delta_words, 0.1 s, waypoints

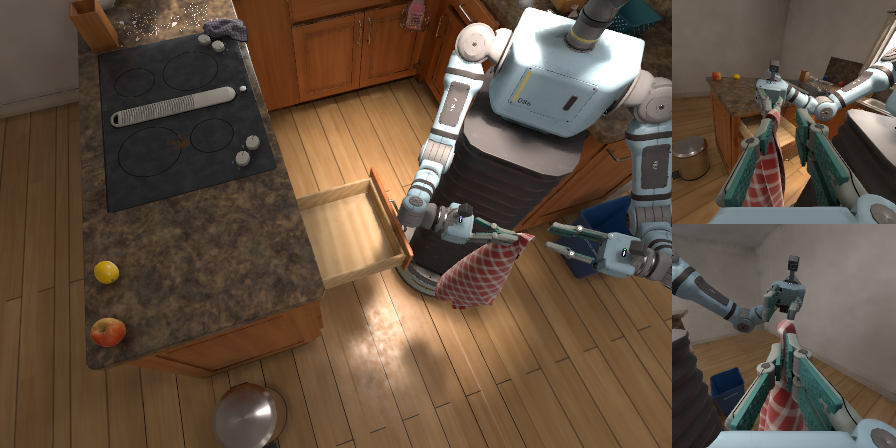R 405 797 357, 96 5 -27, -27 5 -96, 4. L 498 758 336, -89 18 42, 38 -22 90, 30. Camera 1970, 0 90 44, 100 0 0

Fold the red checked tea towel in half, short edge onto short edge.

R right 0 open 1 L left 6 away 4 tipaway 12 ccw 2 tipright 5
